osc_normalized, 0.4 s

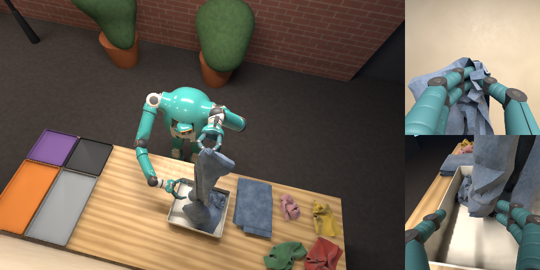R 538 125 961, -8 88 -47, 100 9 -1, 81, tips 0 -51 146, 12 46 147, -12 46 147. L 580 237 1739, 95 0 31, 0 -100 0, 0, tips 0 13 146, 12 -3 147, -12 -2 147. Base. Camera 921 254 2483, -48 -6 -87, -22 97 5

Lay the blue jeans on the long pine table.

[0.000, 0.243, -0.115, 0.000, 0.000, 0.000, -0.14, 0.000, 0.012, 0.001, 0.000, -0.015, -0.001, 0.000, -0.015, -0.001, 0.000, 0.000, 0.000, 0.000, 0.000, 0.000, 1.00, 0.000, 0.000, 0.000, 0.000, 0.000, 0.000, 0.000, 0.000, 0.000, 0.000, 0.000, 0.000]
